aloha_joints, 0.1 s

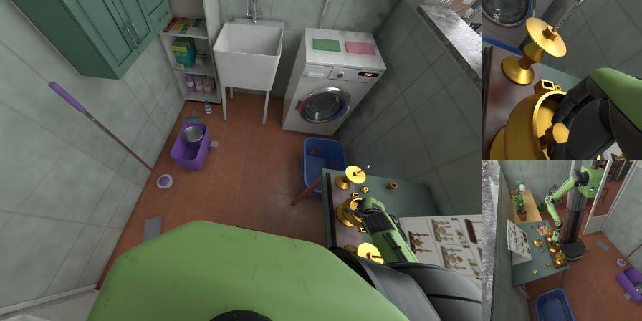R joints -27 46 102 -51 60, 346 -469 171, -2 -17 -99, 85 -53 8, 22, tips 15 27 124, 24 62 125, 6 64 125, -10 41 64. Torso joints 850. Base. Camera 115 12 886, 47 9 -88, 18 -98 0
[-0.467, 0.800, 1.773, -0.884, 1.042, 0.22, 0.015, 0.027, 0.124, 0.024, 0.062, 0.125, 0.006, 0.064, 0.125, -0.010, 0.041, 0.064, 0.850, 0.000, 0.000, 0.000]

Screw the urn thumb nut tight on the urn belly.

[-0.439, 0.783, 1.776, -0.984, 1.218, 0.07, 0.021, 0.069, 0.104, 0.020, 0.039, 0.115, 0.005, 0.042, 0.114, -0.010, 0.041, 0.061, 0.850, 0.000, 0.000, 0.000]
